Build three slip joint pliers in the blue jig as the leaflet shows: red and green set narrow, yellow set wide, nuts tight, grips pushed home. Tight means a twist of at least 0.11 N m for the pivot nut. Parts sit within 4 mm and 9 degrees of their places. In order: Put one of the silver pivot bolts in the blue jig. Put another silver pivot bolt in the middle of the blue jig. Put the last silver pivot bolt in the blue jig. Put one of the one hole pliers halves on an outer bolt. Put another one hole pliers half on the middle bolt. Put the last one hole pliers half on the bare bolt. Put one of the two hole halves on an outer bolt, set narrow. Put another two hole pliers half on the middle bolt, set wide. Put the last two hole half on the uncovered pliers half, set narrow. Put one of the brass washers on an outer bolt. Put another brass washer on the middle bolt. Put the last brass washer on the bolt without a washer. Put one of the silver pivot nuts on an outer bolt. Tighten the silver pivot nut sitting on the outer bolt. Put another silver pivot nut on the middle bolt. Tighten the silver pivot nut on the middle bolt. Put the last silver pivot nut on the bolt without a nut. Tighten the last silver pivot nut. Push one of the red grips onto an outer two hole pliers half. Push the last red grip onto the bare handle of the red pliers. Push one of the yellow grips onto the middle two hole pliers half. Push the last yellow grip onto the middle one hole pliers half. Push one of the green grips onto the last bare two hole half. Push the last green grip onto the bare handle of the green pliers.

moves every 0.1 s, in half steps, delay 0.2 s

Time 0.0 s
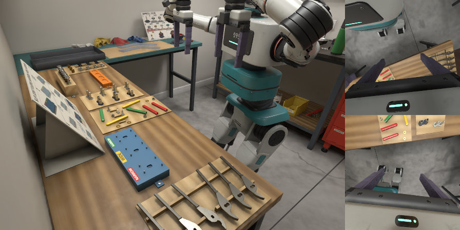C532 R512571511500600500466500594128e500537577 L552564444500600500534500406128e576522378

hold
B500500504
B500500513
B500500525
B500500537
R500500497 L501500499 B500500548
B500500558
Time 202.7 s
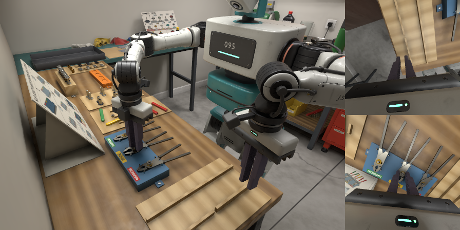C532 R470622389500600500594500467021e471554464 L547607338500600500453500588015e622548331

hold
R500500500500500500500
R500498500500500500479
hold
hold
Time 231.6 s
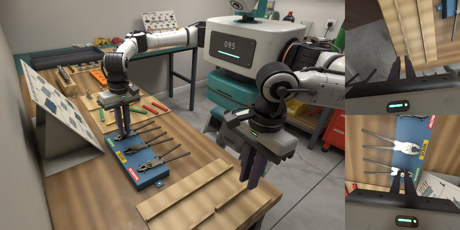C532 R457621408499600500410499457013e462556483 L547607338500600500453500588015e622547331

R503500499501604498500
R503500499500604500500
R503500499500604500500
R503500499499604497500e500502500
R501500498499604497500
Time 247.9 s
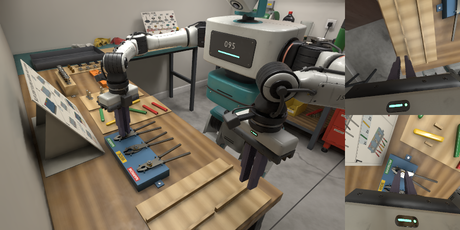C532 R457622408500600500573500568014e463558483 L547607338500600500453500588015e622548331

hold
R500502500500502500514
R499502502500502500510
hold
hold
R500500500500500500500
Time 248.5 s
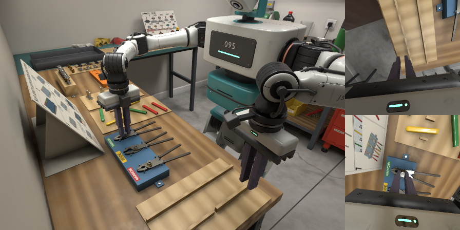C532 R457622408500600500576500565019e463559483 L547607338500600500453500588015e622548331

hold
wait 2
R503480514500500500497
R506462535500498500507
R512468565
R519486591501498498500
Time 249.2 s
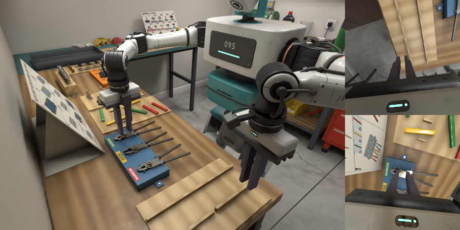C532 R458618411499600499576501565021e462557487 L547607338500600500453500588015e622548331

R523496603501496498500
R524498606501496498500e497498600
R526500607501496498500e505496603
R526502607502496497500e512496606
R523504608504496498500
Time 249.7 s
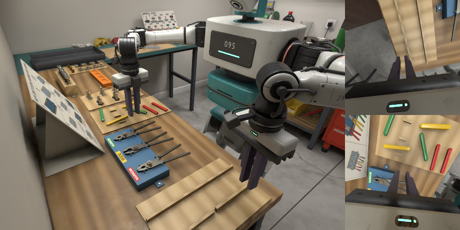C532 R464615439499600499574502567021e460557514 L547607338500600500453500588015e622548331

R522504605503496499500
R522510595501496498500
R519520581
R512532558501498498500
R509536534503498499500
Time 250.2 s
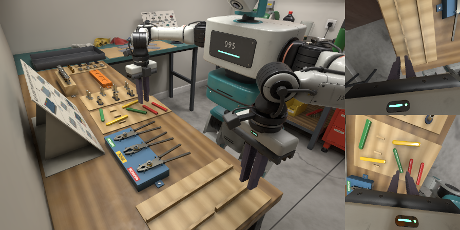C532 R469618466499600499572501570021e468556541 L547607338500600500453500588015e622548331

R505522515
R501508503
hold
R500500500
R500502500
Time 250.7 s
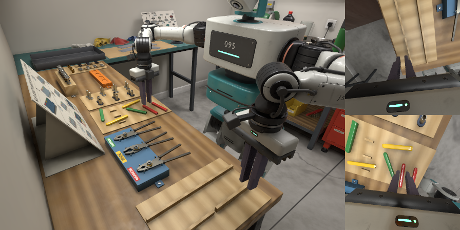C532 R471623470500600500571500570021e471557545 L547607338500600500453500588015e622548331

R499516502
R501530503
R501534503
R500530500
R500518500
hold
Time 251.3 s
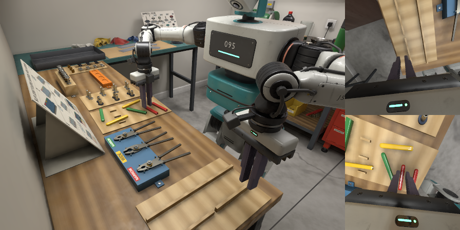C532 R471630471500600500571500570021e471560546 L547607338500600500453500588015e622548331

hold
hold
R500500500500500500479
hold
hold
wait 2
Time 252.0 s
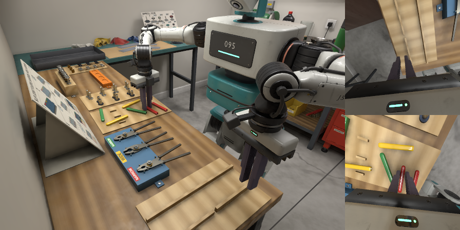C532 R471631471500600500571500570014e471560546 L547607338500600500453500588015e622548331

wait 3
R503472499
R506444494500498500500
R520440477501484498500
R536450459501466498500
R539468454500448500500e472490444
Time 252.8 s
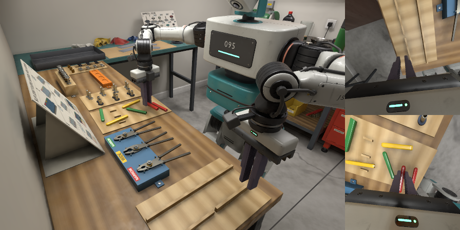C532 R474620467500600500565500576014e469558543 L547607338500600500453500588015e622548331

R537486457500434500500
R534494462500428500500
R533498464498428499500
R531500463499428497500
R531500463501428498500
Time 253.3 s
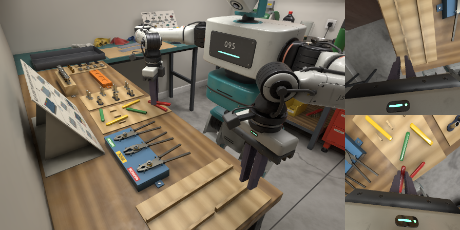C532 R483617457500600500512500599014e463557529 L547607338500600500453500588015e622548331

R530500465500428500500
R532500466499426502500e490498453
R533500464498426499500e493498448
R531500463498428499500e495500449
R530502465500428500500e496500447
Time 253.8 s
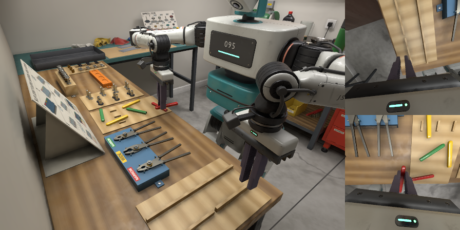C532 R493617446500600500439500579014e460558514 L547607338500600500453500588015e622548331

R530500465500428500500
R533500464500428500500
R533500464497428501500
R530500465497428501500
R530500465500428500500
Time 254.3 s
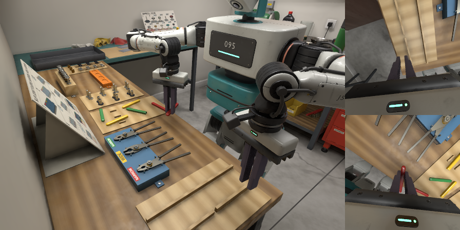C532 R501617437500600500404500527014e460558499 L547607338500600500453500588015e622548331

R531500463500426500500
R533500464500426500500
R533498464500428500500
R531498463498428499500
R530500465498428499500
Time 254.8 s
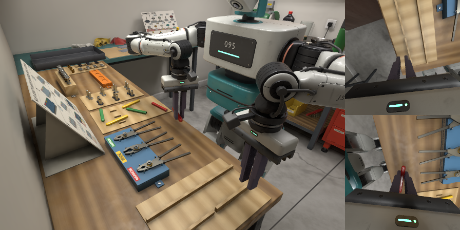C532 R509617427500600501409500458014e462559484 L547607338500600500453500588015e622548331

R532500466498428499500e519492453
R533500464499426502500
R533500464499426502500
R530500465498428499500
R530500465498428499500
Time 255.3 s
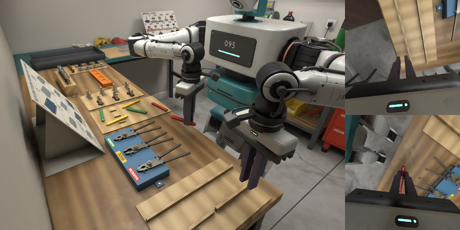C532 R518617417499600500459500409014e467557471 L547607338500600500453500588015e622547331

R531500463500428500500
R532500461500428500500
R537502457498428499500
R540506452497434501500
R541514448497456501500
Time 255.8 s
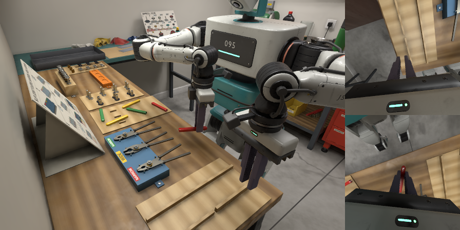C532 R529617405500600500533500406014e475557459 L547607338500600500453500588015e622547331

R538524448498480499500
R520534465
R501536484
R495524497
R497508501
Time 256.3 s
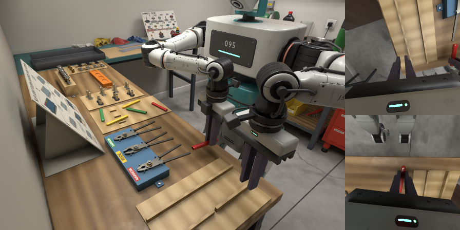C532 R535624395500600500547500412014e483560450 L547607338500600500453500588015e622547331

hold
hold
R497500493 Le500508500
R493500486502502501500
R487498487
R487498491500502500500
